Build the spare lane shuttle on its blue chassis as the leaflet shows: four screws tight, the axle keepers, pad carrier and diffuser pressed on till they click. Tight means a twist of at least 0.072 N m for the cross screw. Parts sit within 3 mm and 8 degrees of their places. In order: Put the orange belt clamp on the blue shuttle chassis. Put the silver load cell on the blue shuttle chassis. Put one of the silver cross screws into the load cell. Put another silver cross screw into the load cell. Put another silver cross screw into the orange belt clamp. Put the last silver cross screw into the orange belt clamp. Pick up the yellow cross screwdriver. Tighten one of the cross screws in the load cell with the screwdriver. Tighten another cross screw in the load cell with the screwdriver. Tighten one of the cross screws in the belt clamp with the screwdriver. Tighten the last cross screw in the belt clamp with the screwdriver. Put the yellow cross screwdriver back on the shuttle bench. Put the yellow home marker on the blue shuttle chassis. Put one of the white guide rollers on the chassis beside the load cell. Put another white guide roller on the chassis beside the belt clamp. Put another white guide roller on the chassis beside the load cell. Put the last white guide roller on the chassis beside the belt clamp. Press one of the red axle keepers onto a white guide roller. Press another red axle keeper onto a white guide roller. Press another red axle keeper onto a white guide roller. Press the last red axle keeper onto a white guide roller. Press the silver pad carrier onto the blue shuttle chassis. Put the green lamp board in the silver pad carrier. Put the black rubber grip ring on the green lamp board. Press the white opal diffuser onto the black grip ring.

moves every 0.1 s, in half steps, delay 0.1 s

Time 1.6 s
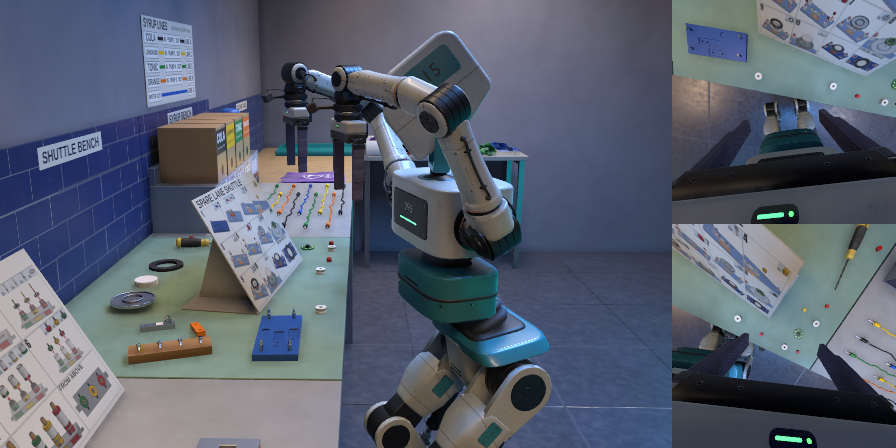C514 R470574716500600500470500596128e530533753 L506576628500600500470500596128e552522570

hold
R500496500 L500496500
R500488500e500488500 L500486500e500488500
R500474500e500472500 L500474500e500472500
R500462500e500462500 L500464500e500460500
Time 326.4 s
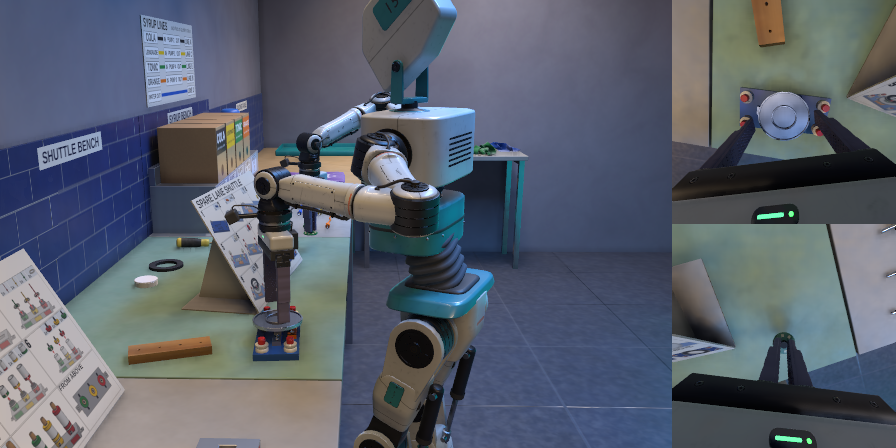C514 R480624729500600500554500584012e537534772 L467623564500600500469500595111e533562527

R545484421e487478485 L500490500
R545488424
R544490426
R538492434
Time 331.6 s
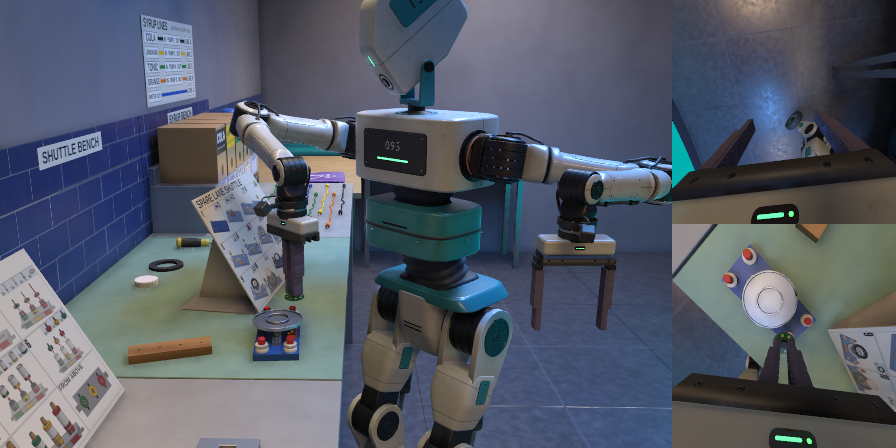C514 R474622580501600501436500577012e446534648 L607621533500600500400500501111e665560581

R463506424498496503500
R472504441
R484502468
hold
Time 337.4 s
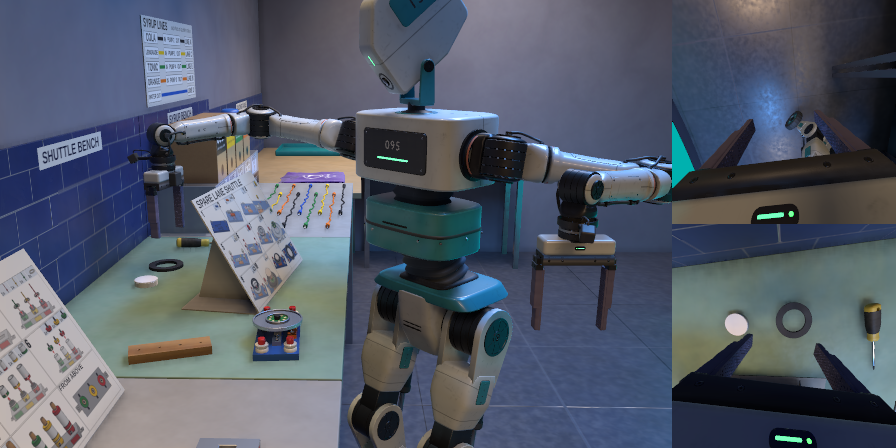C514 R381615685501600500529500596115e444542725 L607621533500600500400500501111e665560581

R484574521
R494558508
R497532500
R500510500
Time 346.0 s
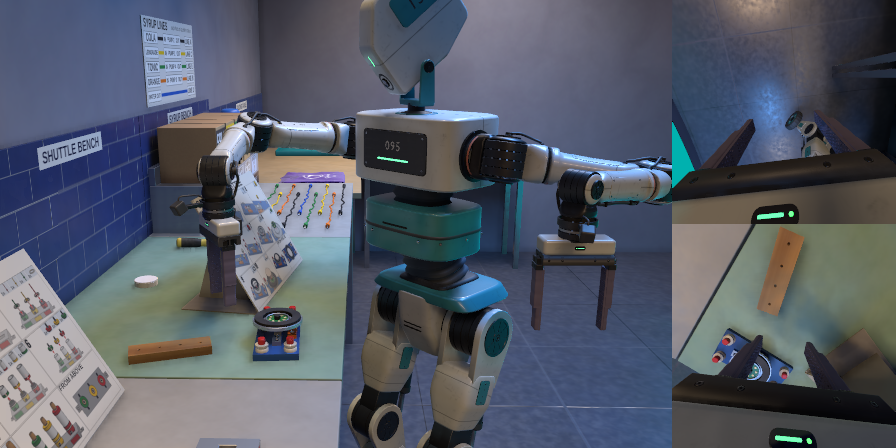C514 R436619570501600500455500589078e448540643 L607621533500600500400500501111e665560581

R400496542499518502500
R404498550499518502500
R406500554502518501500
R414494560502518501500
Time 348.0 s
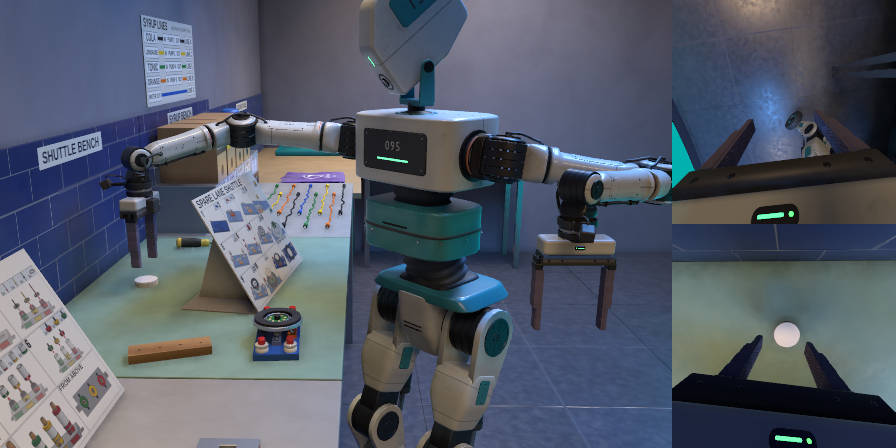C514 R373626652500600500520500598078e434544694 L607621533500600500400500501111e665560581

R497520500
hold
hold
R502514501
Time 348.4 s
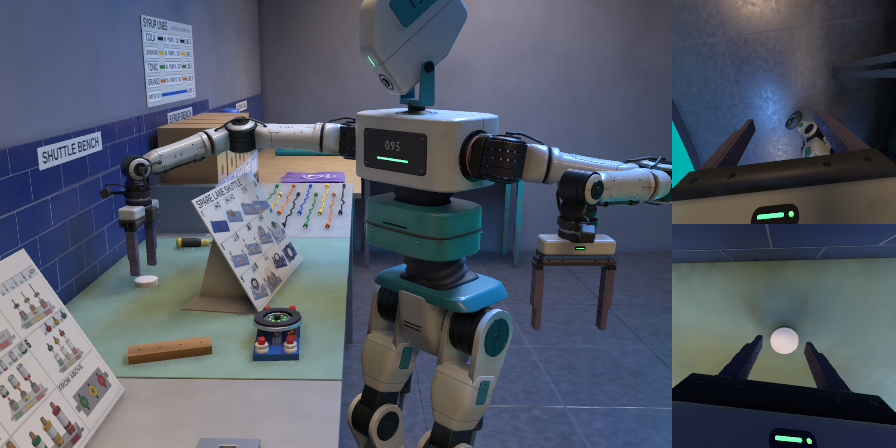C514 R373630653500600500520500598078e434547693 L607621533500600500400500501111e665560581

R503528502
R503532502
R500526500500500500460
R500518500500500500460
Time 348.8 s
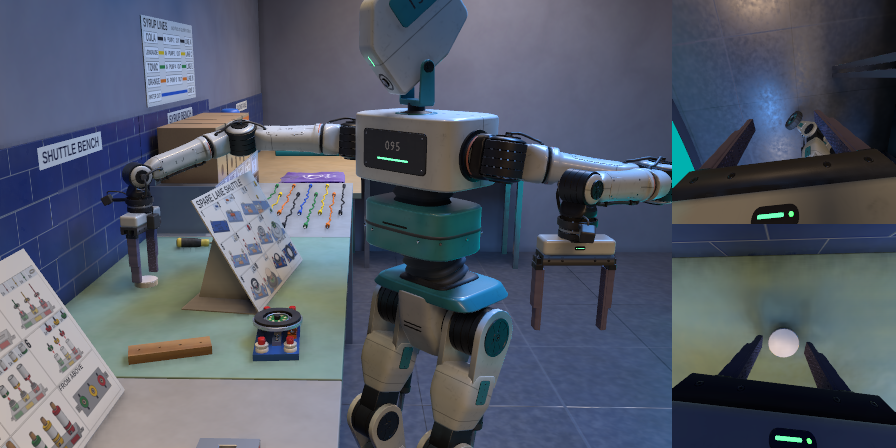C514 R373636653500600500520500598078e434549693 L607621533500600500400500501111e665560581

R500510500500500500460
R500504500
R500502500500500500460
R500500500500500500490
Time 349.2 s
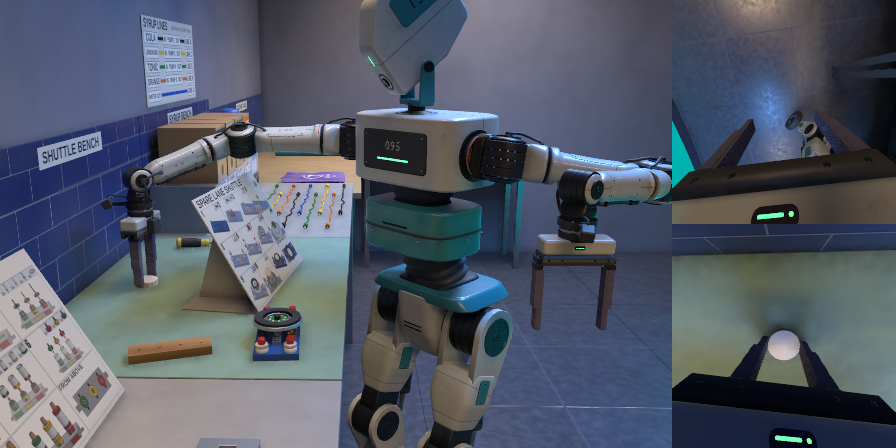C514 R373638653500600500520500598058e434550693 L607621533500600500400500501111e665560581

R500500500500500500490
R500500500500500500490
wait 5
R500476500
R502450497
R514428485500496500500
R526422472500490500500
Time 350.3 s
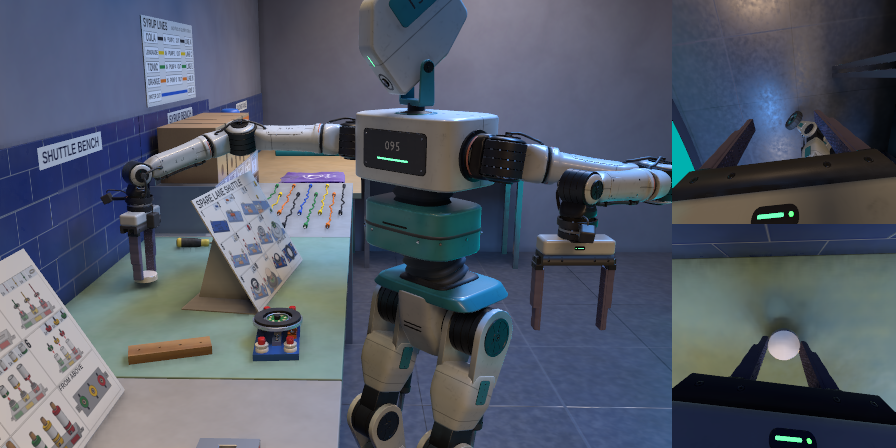C514 R373632653500600500520500598058e434548694 L607621533500600500400500501111e665560581

R536432450500486500500
R543448427501484498500
R544460413501482498500e500474454
R540466408500482500500e501474446
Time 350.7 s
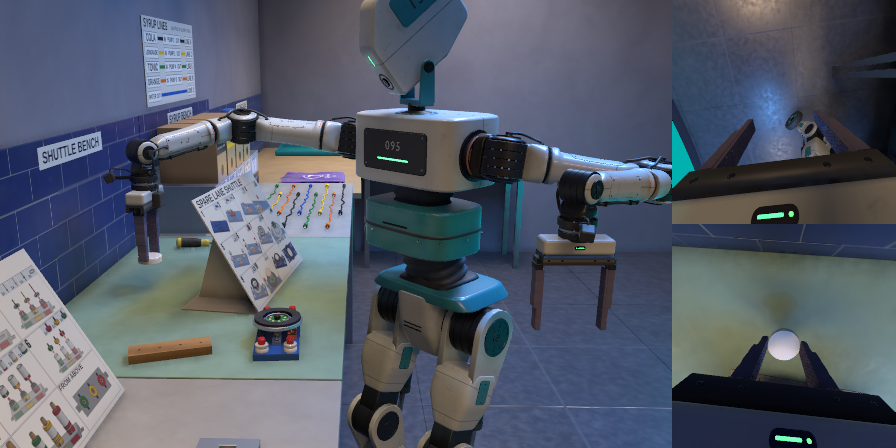C514 R381618642500600500511500599058e434541694 L607621533500600500400500501111e665560581

R538470408500482500500
R538472408498482499500
R538472408498484499500
R539470406500484500500
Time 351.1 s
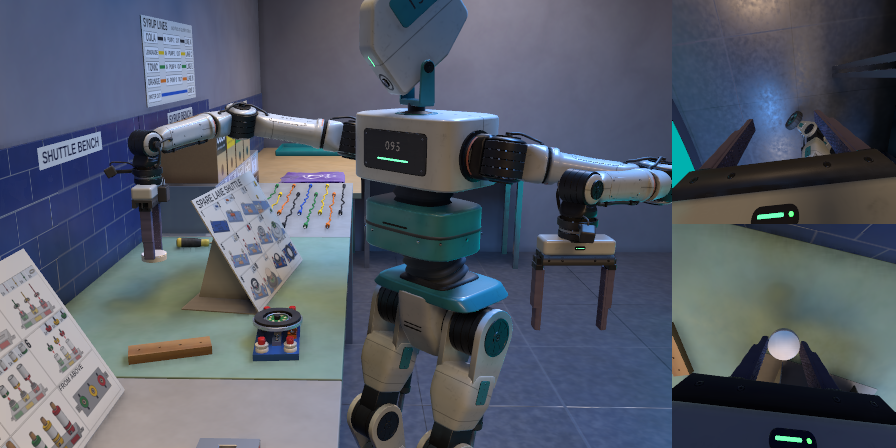C514 R389611622500600500497500600058e435536681 L607621533500600500400500501111e665560581

R538470408500482500500
R538470408500482500500
R539472409500484500500
R545474408499484502500
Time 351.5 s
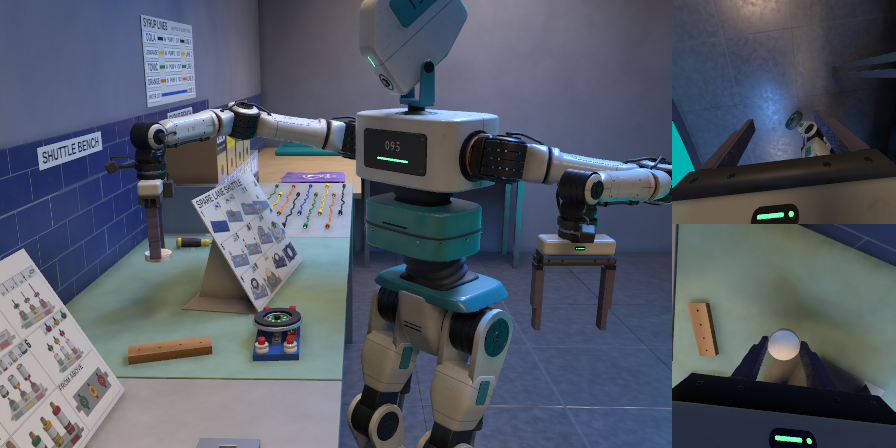C514 R397604602500600501484500599058e439535664 L607621533500600500400500501111e665560581

R558488418499482502500
R571502433500482500500
R582516449498484499500
R590526461498484499500e503490500
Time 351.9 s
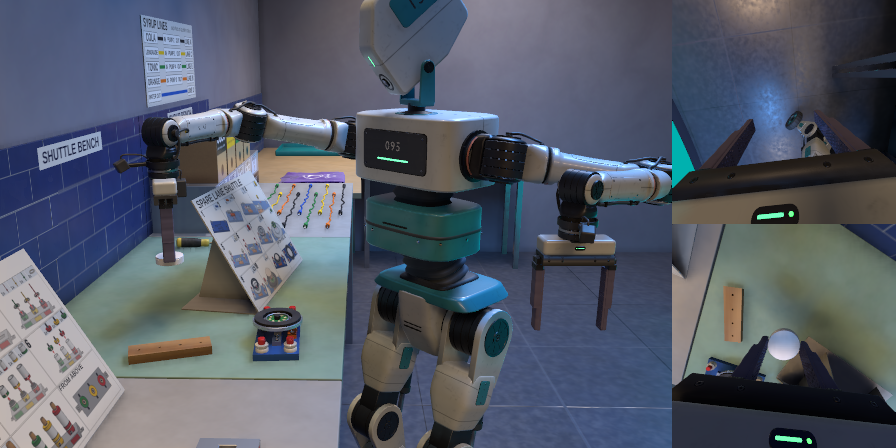C514 R410601584500600501471499596058e445535650 L607621533500600500400500501111e665560581

R594530469498482499500
R596530470500482500500
R596530470500484500500
R596532470500484497500
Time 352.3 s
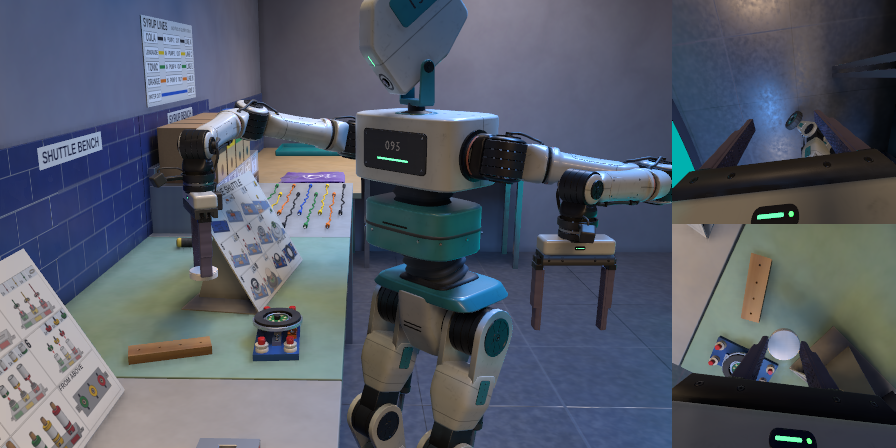C514 R430608576499600500459499591058e445533649 L607621533500600500400500501111e665560581

R595532472500482497500
R593532470500482500500
R593530470500484500500
R589530472498484499500
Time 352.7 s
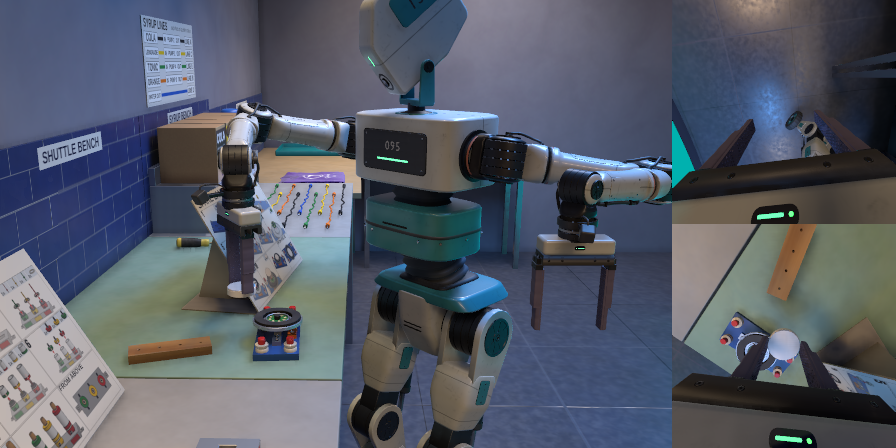C514 R451615570499600500448499585058e449535644 L607621533500600500400500501111e665560581

R569530479498488499500
R547528485500492500500e518508476
R526518492e513504483
Re504502495
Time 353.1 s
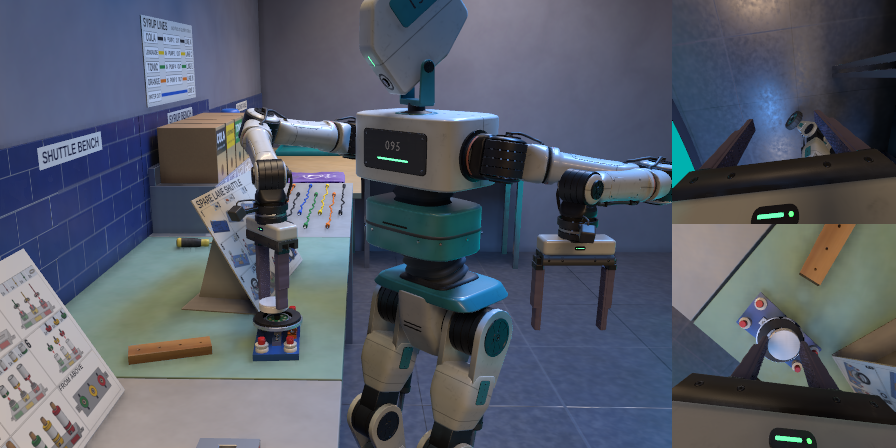C514 R466621565499600500440500580058e453537637 L607621533500600500400500501111e665560581

hold
hold
R500506500
R500512500
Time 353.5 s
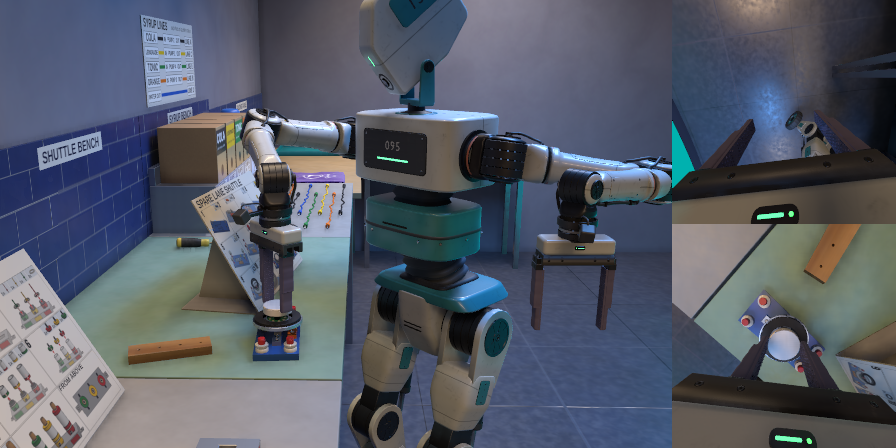C514 R468622564499600500440500580058e454538636 L607621533500600500400500501111e665560581

R497514500
R497512500
R500514500
R500514500
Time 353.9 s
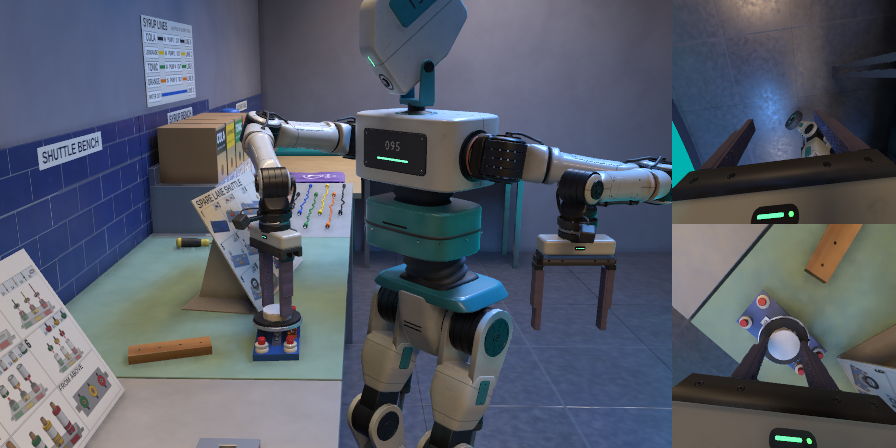C514 R467624564500600500440500580058e454539636 L607621533500600500400500501111e665560581

R500514500
R500514500
R500520500
R500526500
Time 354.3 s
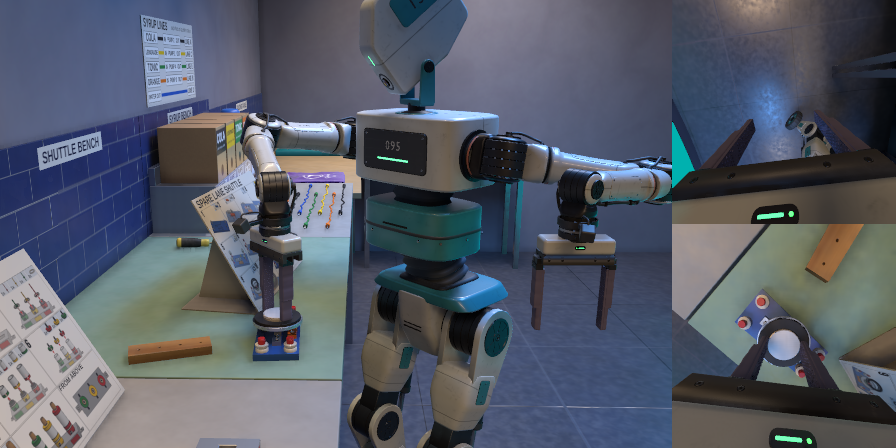C514 R467626564499600500440500580058e454540636 L608621533500600500400500501111e665560581

hold
R499522502501500498500
R499516502
R499508502
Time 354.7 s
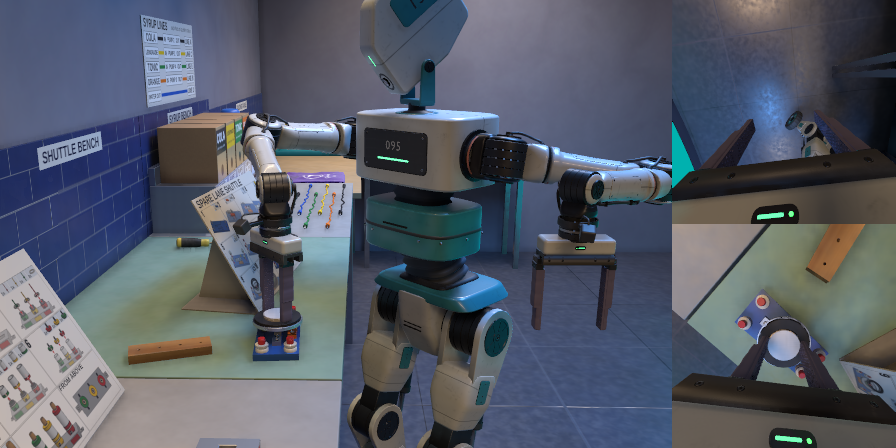C514 R467627564500600500439500580058e454541636 L608621533500600500400500501111e665560581

R499502502
R500496500
R500494500
hold
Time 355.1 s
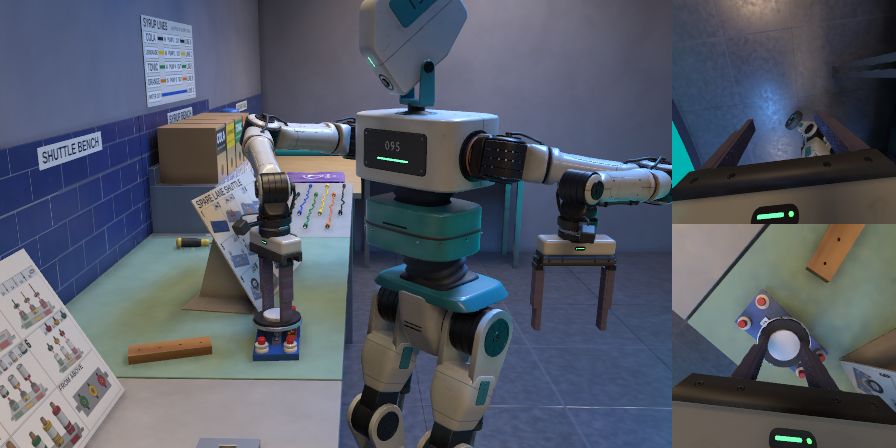C514 R467627564500600500440500580058e454541636 L607621533500600500400500501111e665560581

hold
R499496502
R499498502500500500510
hold
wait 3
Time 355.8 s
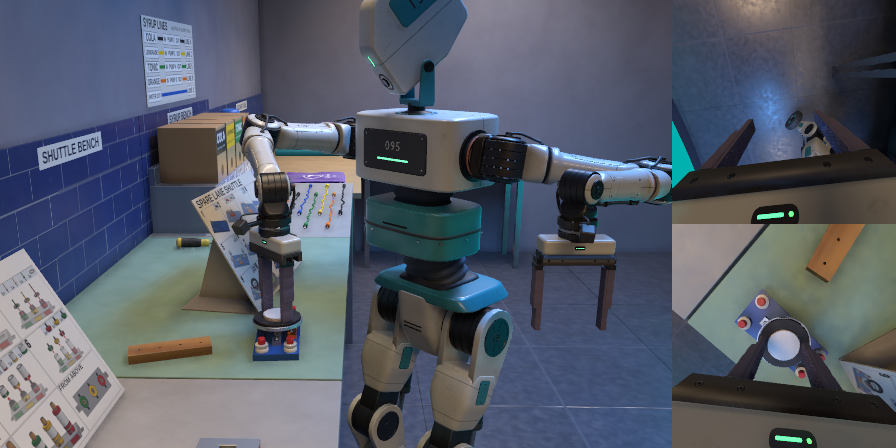C514 R467627564500600500440500580068e453541636 L607621533500600500400500501111e665560581

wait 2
R503494500
R502482501
R502466501
R500452507
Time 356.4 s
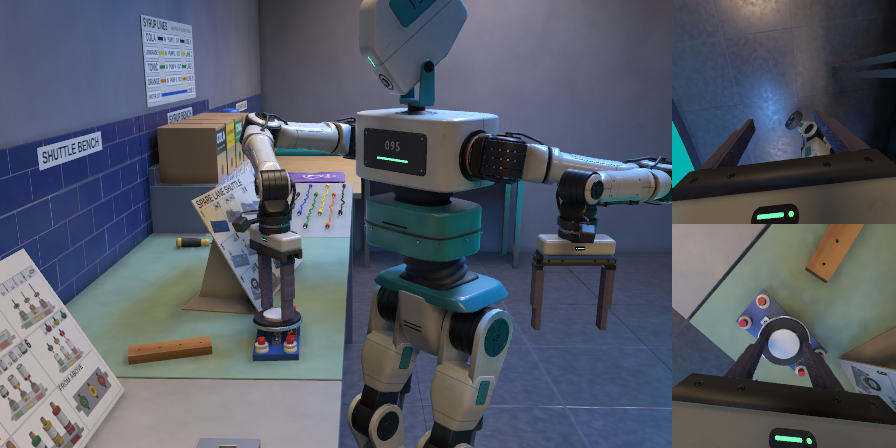C514 R467625565500600500440500580068e453539636 L607621533500600500400500501111e665560581

R499442527
R501442551e476452547
R503462575e467456566
R504484594e462470576
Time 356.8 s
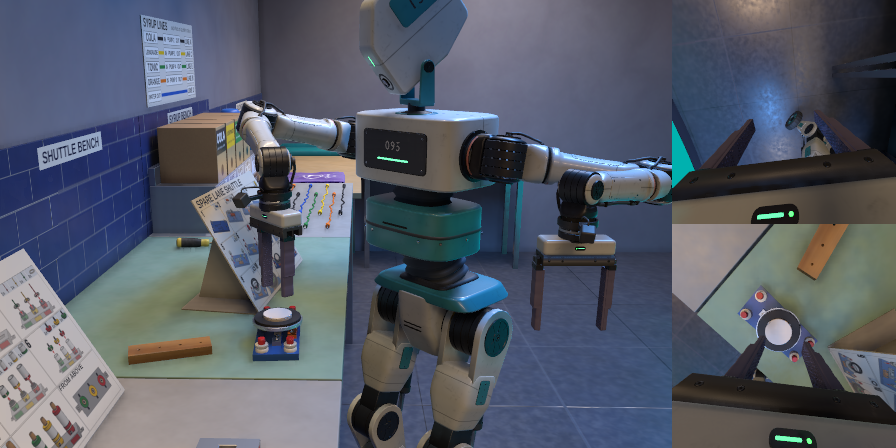C514 R467613570500600500439500580068e450532642 L607621533500600500400500501111e665560581

R502498600e462482579
R502500600e468486579
R503502598e472486582
R503502595
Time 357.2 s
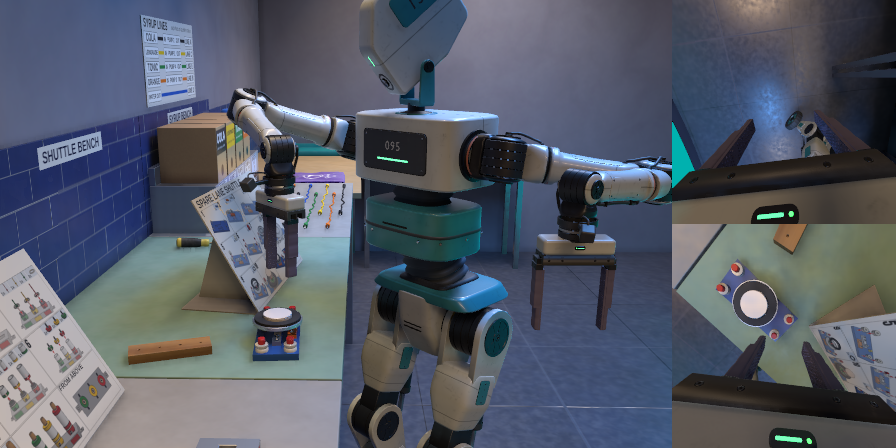C514 R468611591500600499440500580068e442526660 L607621533500600500400500501111e665560581

R503502578
R502502557
R501500531
hold
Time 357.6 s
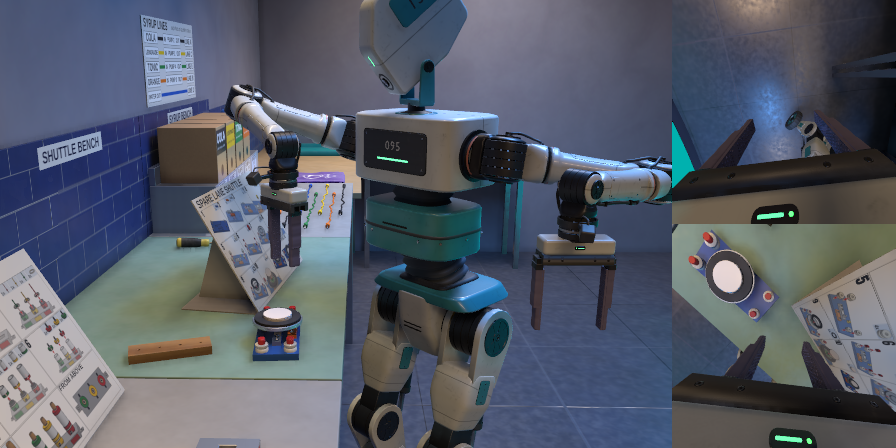C514 R469611608500600499440501580068e439525675 L607621533500600500400500501111e665560581

hold
R500502500
hold
hold
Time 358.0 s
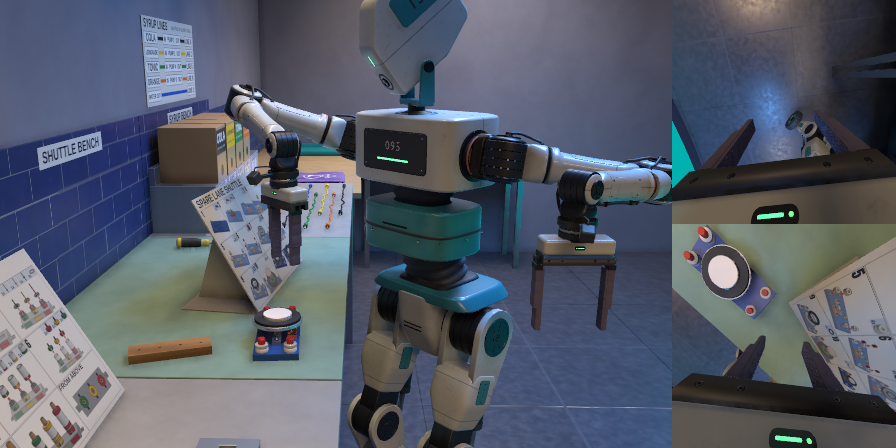C514 R469611609500600500440500580068e439525676 L607621533500600500400500501111e665560581

hold
hold
hold
hold
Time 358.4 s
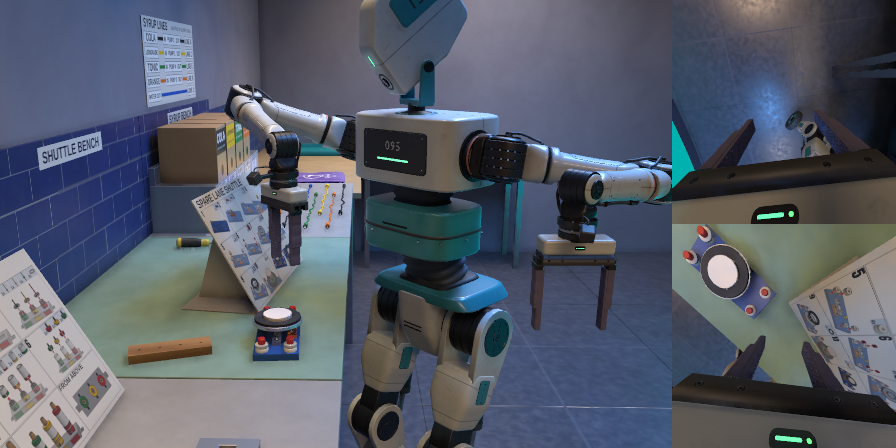C514 R469611610500600500440500580068e439525676 L607621533500600500400500501111e665560581

hold
hold
hold
hold
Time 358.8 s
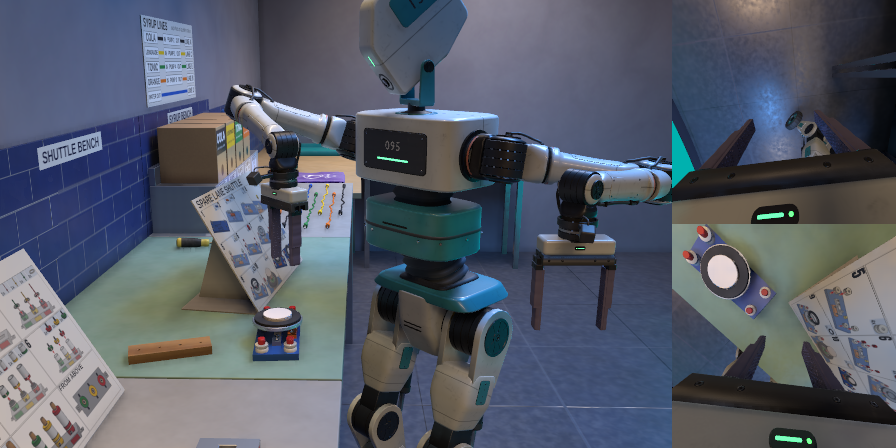C514 R469611610500600500440500580068e439525676 L607621533500600500400500501111e665560581

done
